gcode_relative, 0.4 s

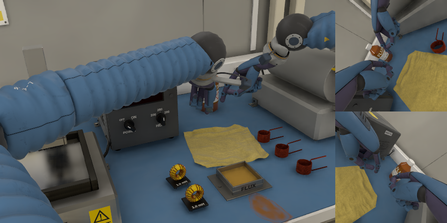R 873 -190 69, -4 12 -99, 96 29 0, 0, tips 35 90 107, 29 118 142, 5 30 68, -9 29 61. L 856 -41 60, 8 14 -99, -87 49 0, 0, tips 35 -90 106, 29 -118 142, 6 -30 67, -8 -28 61. Camera 144 291 463, 86 -29 -43, -35 -94 -5

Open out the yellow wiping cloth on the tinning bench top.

T1 G91 G1 X0.1 Y0.0 Z0.1 A0.2 B0.1 C-0.1 S0.0
T2 G91 G1 X24.5 Y-8.2 Z-1.0 A1.0 B0.2 C-0.5 S0.0
